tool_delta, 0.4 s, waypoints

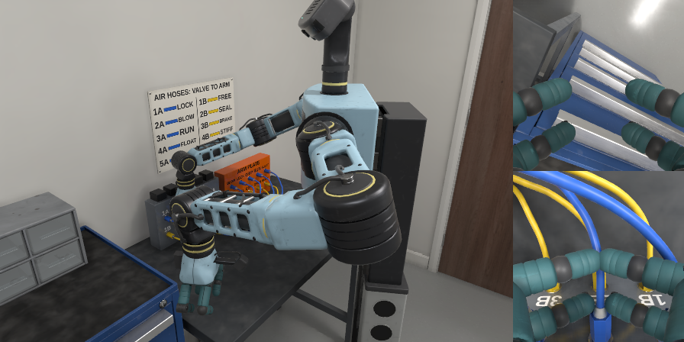R -248 634 1122, 0 100 0, -64 -1 -77, 0, tips 19 -5 111, 19 7 111, -19 12 109, -19 -11 109. L -114 519 576, 0 100 1, -16 1 -99, 33, tips 19 25 110, 19 -25 110, -19 -25 110, -19 25 109. Base. Camera 1549, -1 37 93, 100 2 0

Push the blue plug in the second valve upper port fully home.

R489500501t500510492i500486489m500487491r500513491 L500501500500500500501t500500500i500500500m500500500r500500500
